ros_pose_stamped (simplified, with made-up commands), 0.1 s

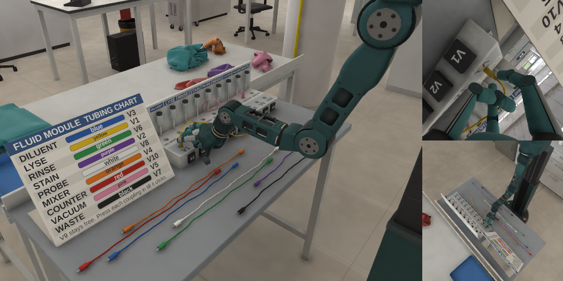R 622 103 965, 88 24 -40, 36 21 91, 27, tips 0 29 106, 16 9 153, -16 9 152. Base. Camera -168 782 1625, 59 -60 -54, -72 -69 0
pose: {position: {x: 0.6217, y: 0.1028, z: 0.9646}, orientation: {x: 0.472, y: 0.691, z: 0.416, w: 0.355}}
gripper: {position: 0.0271}
thumb: {thumb_x: 0.0000, thumb_y: 0.0293, thumb_z: 0.1065}
index: {index_x: 0.0158, index_y: 0.0091, index_z: 0.1525}
middle: {middle_x: -0.0155, middle_y: 0.0090, middle_z: 0.1522}
base: {forward: 0.0000, left: 0.0000, turn_left: 0.000}

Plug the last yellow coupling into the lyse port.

pose: {position: {x: 0.5925, y: 0.0951, z: 0.9822}, orientation: {x: 0.472, y: 0.691, z: 0.416, w: 0.355}}
gripper: {position: 0.0263}
thumb: {thumb_x: 0.0000, thumb_y: 0.0290, thumb_z: 0.1056}
index: {index_x: 0.0157, index_y: 0.0088, index_z: 0.1525}
middle: {middle_x: -0.0159, middle_y: 0.0090, middle_z: 0.1516}
